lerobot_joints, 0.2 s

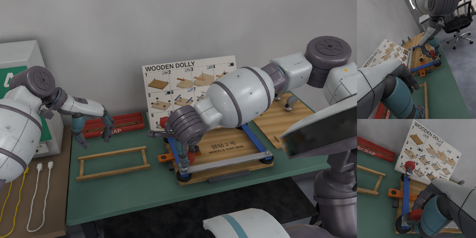R joints 143 8 -100 114 73 -99 127, 610 157 109, 0 1 -100, 92 -39 0, 20, tips 19 38 152, 31 78 154, 5 79 155. L joints 117 77 -62 99 118 -84 -45, 658 432 213, 0 0 -100, -34 94 0, 42, tips 21 -27 153, 29 -90 155, 5 -89 155. Torso joints 282. Base. Camera -89 341 771, 80 -19 -57, -25 -97 -3
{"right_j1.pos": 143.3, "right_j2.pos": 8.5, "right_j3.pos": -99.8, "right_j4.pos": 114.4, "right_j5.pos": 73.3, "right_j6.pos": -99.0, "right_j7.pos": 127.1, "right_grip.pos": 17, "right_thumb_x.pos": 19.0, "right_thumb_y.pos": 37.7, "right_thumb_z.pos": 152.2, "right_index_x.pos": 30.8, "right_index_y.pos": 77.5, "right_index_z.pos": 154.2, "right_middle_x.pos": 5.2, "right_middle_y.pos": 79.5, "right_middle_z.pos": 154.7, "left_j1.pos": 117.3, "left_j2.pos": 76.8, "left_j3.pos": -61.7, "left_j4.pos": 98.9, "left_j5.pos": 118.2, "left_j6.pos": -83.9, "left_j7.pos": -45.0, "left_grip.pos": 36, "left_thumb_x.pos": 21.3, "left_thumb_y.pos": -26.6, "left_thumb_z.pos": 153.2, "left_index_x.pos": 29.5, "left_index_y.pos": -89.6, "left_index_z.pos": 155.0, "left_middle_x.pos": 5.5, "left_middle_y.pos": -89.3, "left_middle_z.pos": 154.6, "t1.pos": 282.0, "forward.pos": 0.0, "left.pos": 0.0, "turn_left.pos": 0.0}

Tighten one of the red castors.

{"right_j1.pos": 142.8, "right_j2.pos": 6.8, "right_j3.pos": -99.8, "right_j4.pos": 112.5, "right_j5.pos": 75.6, "right_j6.pos": -102.1, "right_j7.pos": 131.9, "right_grip.pos": 5, "right_thumb_x.pos": 29.9, "right_thumb_y.pos": 63.7, "right_thumb_z.pos": 144.2, "right_index_x.pos": 29.4, "right_index_y.pos": 60.0, "right_index_z.pos": 147.8, "right_middle_x.pos": 6.0, "right_middle_y.pos": 67.8, "right_middle_z.pos": 149.9, "left_j1.pos": 117.0, "left_j2.pos": 76.8, "left_j3.pos": -61.9, "left_j4.pos": 98.9, "left_j5.pos": 118.2, "left_j6.pos": -83.6, "left_j7.pos": -45.2, "left_grip.pos": 35, "left_thumb_x.pos": 21.1, "left_thumb_y.pos": -27.0, "left_thumb_z.pos": 153.2, "left_index_x.pos": 29.5, "left_index_y.pos": -89.3, "left_index_z.pos": 154.3, "left_middle_x.pos": 5.5, "left_middle_y.pos": -89.7, "left_middle_z.pos": 154.6, "t1.pos": 284.9, "forward.pos": 0.1, "left.pos": 0.0, "turn_left.pos": 0.0}
